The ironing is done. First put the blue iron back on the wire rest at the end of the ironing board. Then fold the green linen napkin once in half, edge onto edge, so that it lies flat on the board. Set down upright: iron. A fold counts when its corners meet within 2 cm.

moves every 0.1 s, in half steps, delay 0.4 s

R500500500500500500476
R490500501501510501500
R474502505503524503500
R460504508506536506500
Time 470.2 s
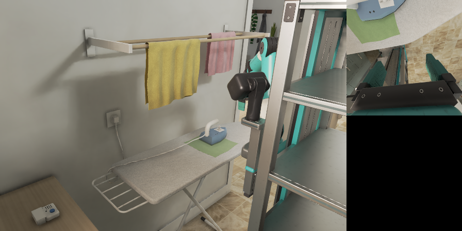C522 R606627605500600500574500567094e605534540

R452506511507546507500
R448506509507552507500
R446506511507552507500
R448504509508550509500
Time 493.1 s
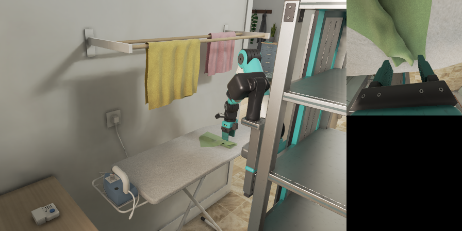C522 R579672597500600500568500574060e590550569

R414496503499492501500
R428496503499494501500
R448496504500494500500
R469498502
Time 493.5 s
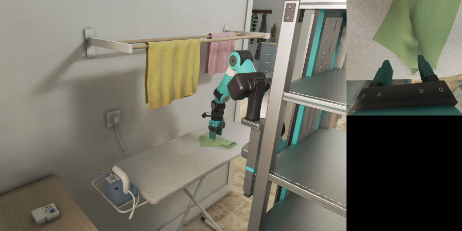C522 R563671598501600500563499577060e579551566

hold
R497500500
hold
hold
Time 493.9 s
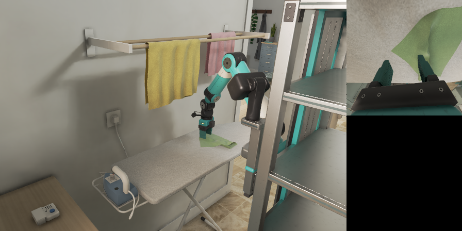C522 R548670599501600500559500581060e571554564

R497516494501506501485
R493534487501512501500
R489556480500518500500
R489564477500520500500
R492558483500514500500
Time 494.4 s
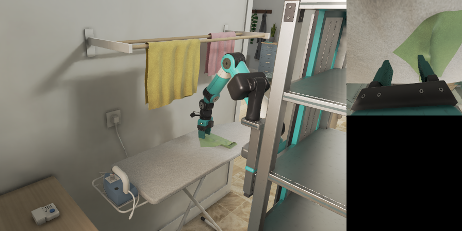C522 R546670599501600500559500581060e570554564

R496540493
R499520499500502500500
hold
hold
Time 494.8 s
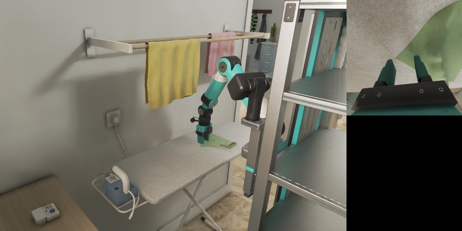C522 R544680595500600500568500574045e565560568

R508504509499500501460
R517504514499500501460
R522504520499500501460
R517504514499498501490
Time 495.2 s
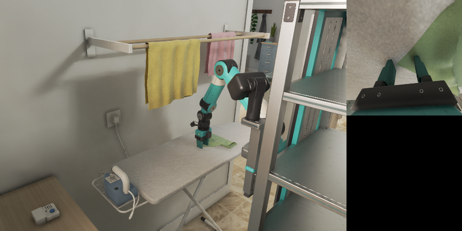C522 R544685594500600501570499572045e563563569

R511504511
R507502507500500500495
R504488507500498500494
R504472513500494500495
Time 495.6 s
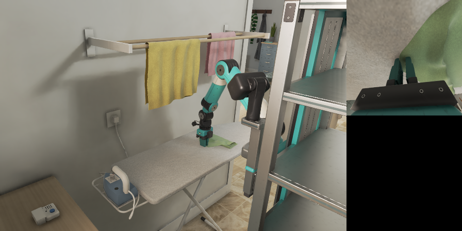C522 R546685596500600501570499571011e565563571

R505456520500488500500
R507450530500482500500
R511450540500474500500
R513458548500468500500
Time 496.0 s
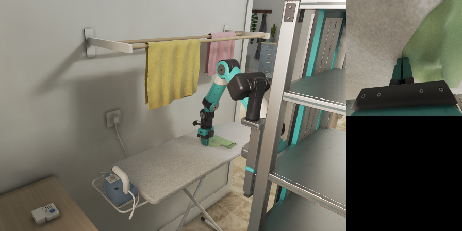C522 R548684599500600500569500572002e566563572

R516468557500464500500
R516478562500462500500
R518492564501462499500
R518506561501464499500
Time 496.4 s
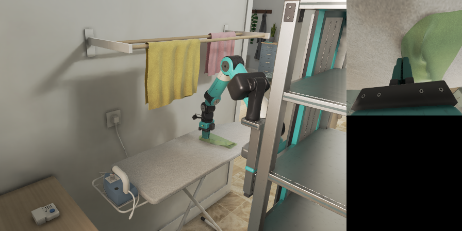C522 R549675604500600500560500580002e571558570

R516516557500466500500
R515522555500468500500
R513526551500472500500
R514530545500476500500
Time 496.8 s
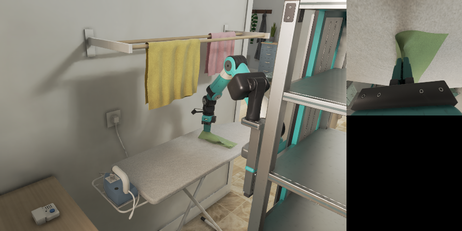C522 R553670617500600500537500593002e575559573

R512532541500480500500
R509532535501484499500
R508530528503488500500
R507524521501490501500
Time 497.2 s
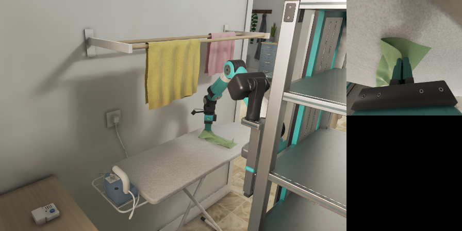C522 R555673627500600500517500599002e577566580

R504514513
hold
hold
R500500500
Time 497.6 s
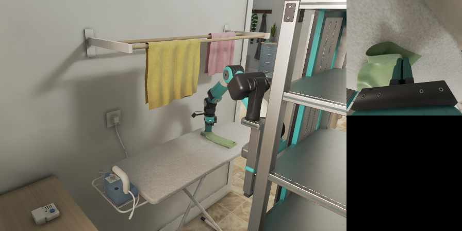C522 R558681635500600500502500600002e577574586

hold
hold
R500500500500500500540
R500500500500500500540
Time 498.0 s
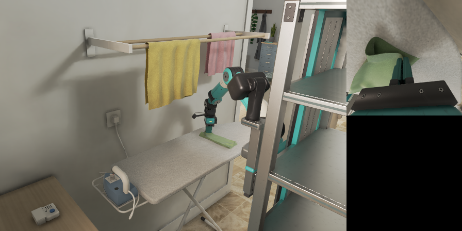C522 R558682637500600500500500600002e577576587

R500500500500500500530
hold
hold
hold
hold
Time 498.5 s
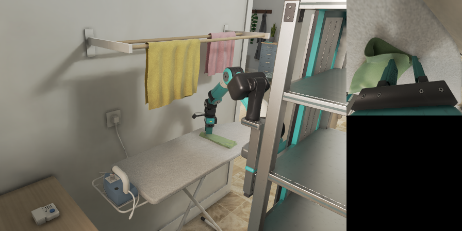C522 R558682637500600500500500600044e577576587

hold
R500502500504500499500
R500508500511500500500
R499510499513500499500
R500508500
R501504504503500500500
R504502513
R504502518
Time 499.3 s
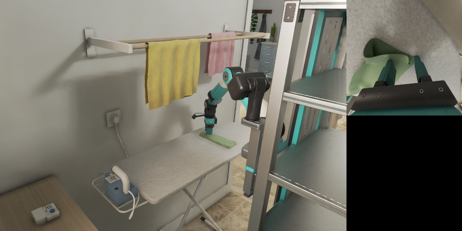C522 R558683637500600504500496600045e577575586

R505500523
R504498518
R501496510
R500480503
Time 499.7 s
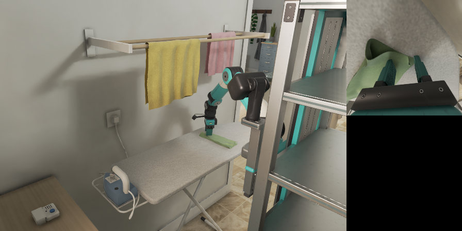C522 R558684638500600507500493600045e577576587

R500456500
R509434492
R519428479
R524442476
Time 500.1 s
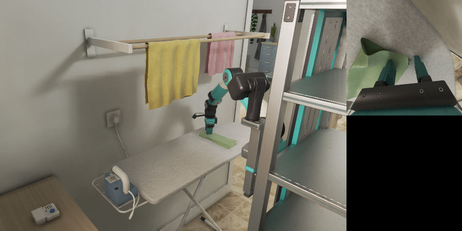C522 R559684642500600507500493600045e577577588

R513472485
hold
hold
hold
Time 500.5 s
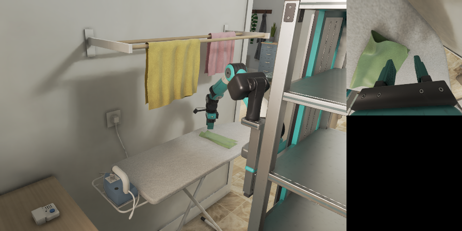C522 R561672640500600507500493600045e580568583

R509494492500508500500
R520486478499516501500
R536476459497528500500
R546470447496538501500
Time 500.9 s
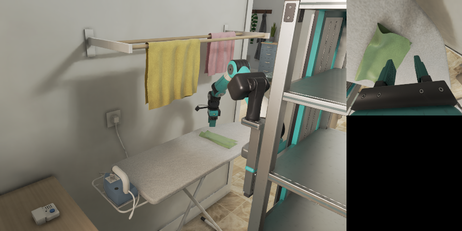C522 R563669638500600507500493600045e581565581

R553464437496544501500
R559462432496548501500
R559462429496550501500
R558462430496548501500
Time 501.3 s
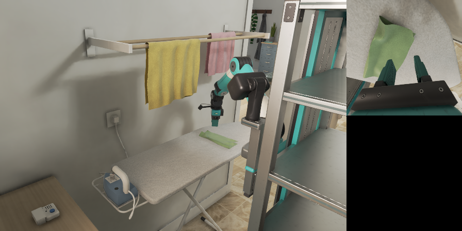C522 R568665632501600506514494599045e584561578

R558462433494546503500
R550466440496542501500
R537476455496532501500
R524484471497520500500
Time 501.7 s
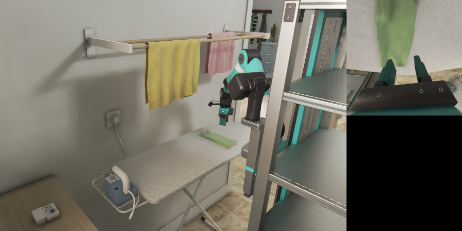C522 R580658618501600503547497588045e591550569

R514492486497510500500
hold
R500500500
hold
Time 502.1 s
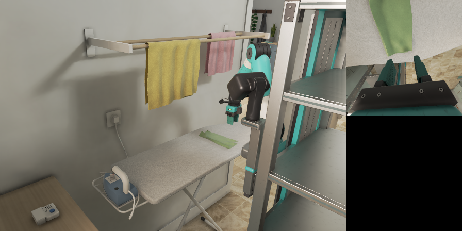C522 R589652608500600501568500573045e597542559

R500502500500500500460
R499516501500500500460
R497534500500500500462
R494558500
R493576501
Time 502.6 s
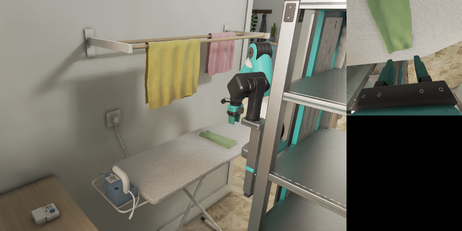C522 R590651606500600500570500571045e598541557

R493592501
R493592501
R493588501
R496576501
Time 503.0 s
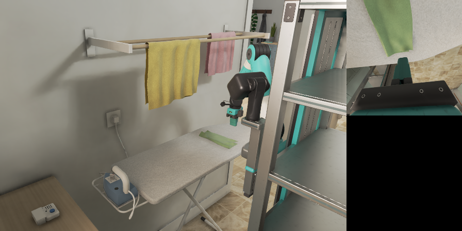C522 R590657606500600500570500571000e597544562

R497556500
R499536501
R500516500
R499504499
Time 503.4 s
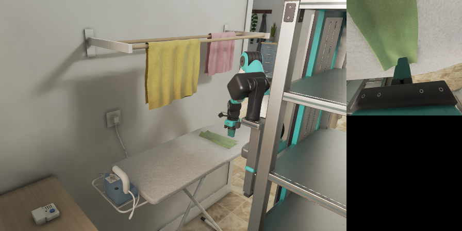C522 R588676607500600499570500571000e594555575

R494500494500504500500
R492502491500508500500
R492500489500508500500
R490500487500508500500
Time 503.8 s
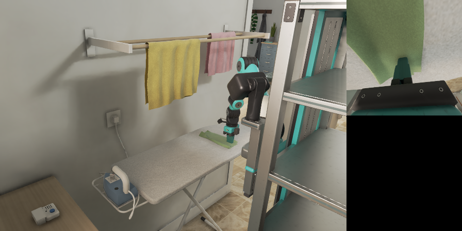C522 R588685607500600500570500571000e593561581

hold
hold
hold
R500486500500500500540
